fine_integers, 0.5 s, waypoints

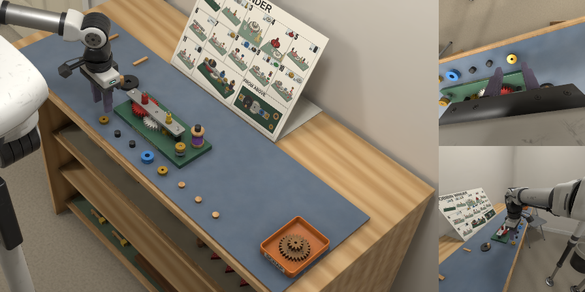R 555 105 80, 0 0 -100, 10 100 0, 38. Base. Camera -184 -929 1235, 53 45 -72, 69 -72 5
55456,10529,7971,-1533,-31377,22,3777,0,0,0

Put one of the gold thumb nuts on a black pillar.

55375,10570,2331,-943,-31389,17,3777,3,1,0
